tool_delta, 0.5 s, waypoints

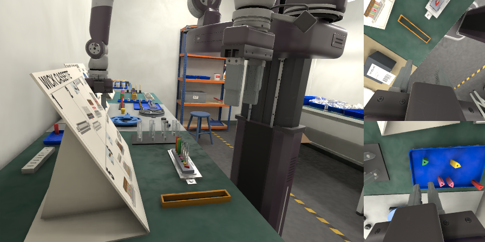R -296 182 794, 1 100 0, -93 1 -36, 17. L 119 52 416, 0 100 0, 76 0 65, 50. Base. Camera 284, 2 24 97, 100 -6 0

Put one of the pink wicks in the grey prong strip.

R481544526499500498500 L500500500
